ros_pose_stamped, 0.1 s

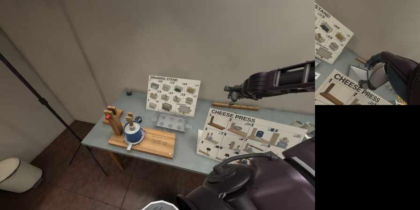R 286 -559 341, 8 -11 -99, 56 -81 14, 38, tips 13 14 104, 20 64 105, 5 64 105, -8 34 56, -18 33 50. Base. Head -30 42. Camera 121 -47 673, 64 -37 -67, -50 -87 0
pose: {position: {x: 0.2861, y: -0.5587, z: 0.3410}, orientation: {x: 0.952, y: 0.298, z: 0.024, w: 0.066}}
gripper: {position: 0.0379}
thumb: {thumb_x: 0.0130, thumb_y: 0.0139, thumb_z: 0.1041}
index: {index_x: 0.0197, index_y: 0.0644, index_z: 0.1049}
middle: {middle_x: 0.0050, middle_y: 0.0644, middle_z: 0.1047}
ring: {ring_x: -0.0082, ring_y: 0.0337, ring_z: 0.0556}
little: {little_x: -0.0180, little_y: 0.0330, little_z: 0.0501}
base: {forward: 0.0000, left: 0.0000, turn_left: 0.000}
head: {pan: -0.525, tilt: 0.732}

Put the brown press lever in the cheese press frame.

pose: {position: {x: 0.2860, y: -0.5581, z: 0.3413}, orientation: {x: 0.952, y: 0.298, z: 0.023, w: 0.067}}
gripper: {position: 0.0383}
thumb: {thumb_x: 0.0131, thumb_y: 0.0136, thumb_z: 0.1041}
index: {index_x: 0.0197, index_y: 0.0646, index_z: 0.1050}
middle: {middle_x: 0.0049, middle_y: 0.0646, middle_z: 0.1048}
ring: {ring_x: -0.0081, ring_y: 0.0338, ring_z: 0.0551}
little: {little_x: -0.0178, little_y: 0.0332, little_z: 0.0502}
base: {forward: -0.0193, left: -0.0517, turn_left: 0.027}
